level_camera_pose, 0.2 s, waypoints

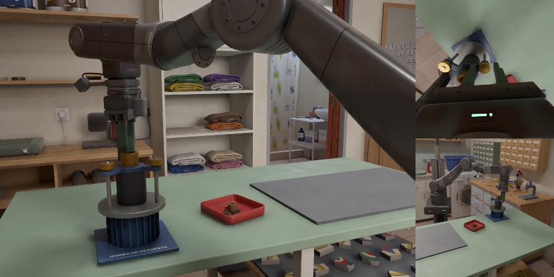R -172 141 719, 1 100 -1, 5 1 100, 40. Camera 318, 0 16 99, 100 1 0
R457535430501600499505501600040

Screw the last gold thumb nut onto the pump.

R457535430502600499489501599040
